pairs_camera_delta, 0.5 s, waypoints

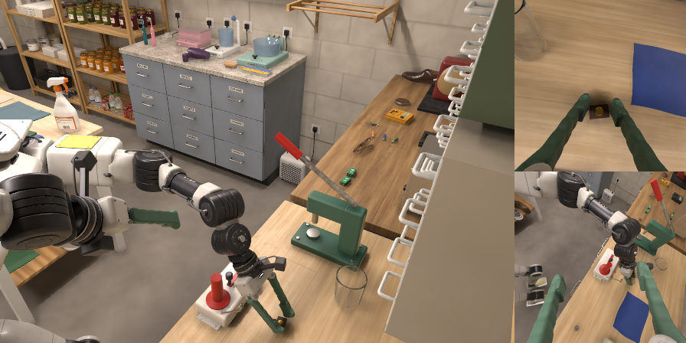R -215 108 682, 20 24 95, 94 -33 -11, 124. L 64 372 948, 51 84 19, -53 48 -70, 36. Camera 873, 0 -82 -57

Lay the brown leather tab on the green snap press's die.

R: position x=+0 y=+0 z=+0 | L: position x=-8 y=-32 z=-16 grip=-4
